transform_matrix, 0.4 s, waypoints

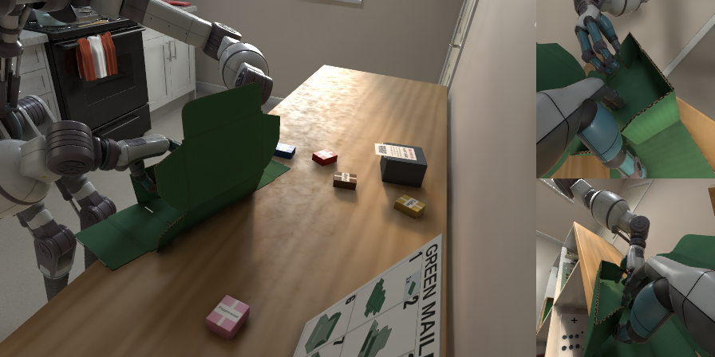R 602 -125 918, 25 40 -88, 45 76 47, 64, tips 22 16 153, 30 100 155, 6 100 155. L 697 9 872, 20 -6 -98, 19 98 -2, 116, tips 23 10 151, 30 -122 155, 6 -130 155. Base. Camera 1086 -780 1416, -29 80 -52, 92 38 7
right matrix: -0.859 0.449 0.247 0.602 0.513 0.758 0.403 -0.125 -0.007 0.473 -0.881 0.918; gripper: 0.064; thumb: 0.022 0.016 0.153; index: 0.030 0.100 0.155; middle: 0.006 0.100 0.155
left matrix: -0.960 0.192 0.202 0.697 0.183 0.981 -0.063 0.009 -0.210 -0.024 -0.977 0.872; gripper: 0.116; thumb: 0.023 0.010 0.151; index: 0.030 -0.122 0.155; middle: 0.006 -0.130 0.155
base: 0.000 0.000 0.000

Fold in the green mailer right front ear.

right matrix: -0.876 0.427 0.224 0.609 0.482 0.780 0.399 -0.147 -0.004 0.458 -0.889 0.916; gripper: 0.065; thumb: 0.022 0.015 0.153; index: 0.030 0.101 0.155; middle: 0.006 0.101 0.155
left matrix: -0.961 0.190 0.200 0.697 0.181 0.982 -0.062 0.010 -0.208 -0.023 -0.978 0.864; gripper: 0.112; thumb: 0.026 0.009 0.152; index: 0.030 -0.117 0.156
